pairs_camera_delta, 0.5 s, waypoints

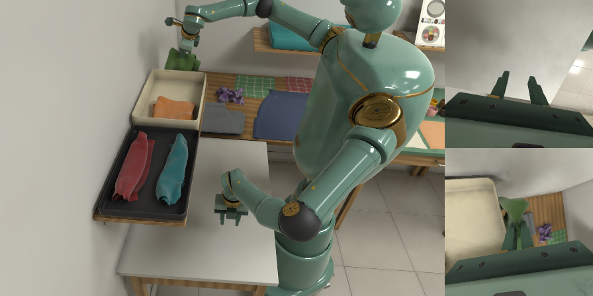R -167 -395 1273, -33 35 88, 7 -92 39, 10. L 26 257 1072, -5 73 68, 100 8 -1, 41. Base. Camera 1028, 5 -73 -68

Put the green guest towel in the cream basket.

R: position x=-13 y=+131 z=-50 rotation rx=+19.6 ry=+2.6 rz=-0.4 grip=-3 | L: position x=+0 y=+0 z=+0 | base forward=+0 left=+0 turn_left=+0.0
